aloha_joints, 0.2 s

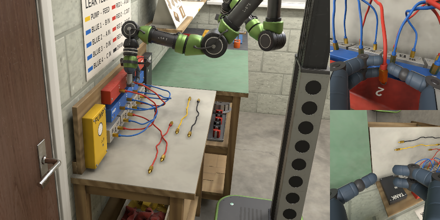R joints 44 -13 138 -2 -101 -136, 329 -380 1145, 23 38 -90, -16 92 35, 25, tips 0 -22 130, 12 20 131, -12 20 130. L joints -1 28 72 -23 -102 -92, 630 205 1054, -2 -31 -95, -2 95 -31, 7, tips 0 11 129, 12 -11 130, -12 -14 131. Torso joints 836. Base. Camera 191 1701 1614, 18 -90 -40, -98 -20 2
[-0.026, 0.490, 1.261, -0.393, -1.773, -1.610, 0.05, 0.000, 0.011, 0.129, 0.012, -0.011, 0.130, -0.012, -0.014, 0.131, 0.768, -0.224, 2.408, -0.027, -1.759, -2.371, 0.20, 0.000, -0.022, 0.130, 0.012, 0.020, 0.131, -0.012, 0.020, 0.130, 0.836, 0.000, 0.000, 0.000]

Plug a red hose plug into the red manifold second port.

[-0.022, 0.495, 1.259, -0.393, -1.759, -1.643, 0.00, 0.000, -0.001, 0.120, 0.012, -0.002, 0.125, -0.012, -0.002, 0.125, 0.768, -0.225, 2.408, -0.027, -1.758, -2.371, 0.20, 0.000, -0.022, 0.129, 0.012, 0.021, 0.130, -0.012, 0.021, 0.130, 0.836, 0.000, 0.000, 0.000]
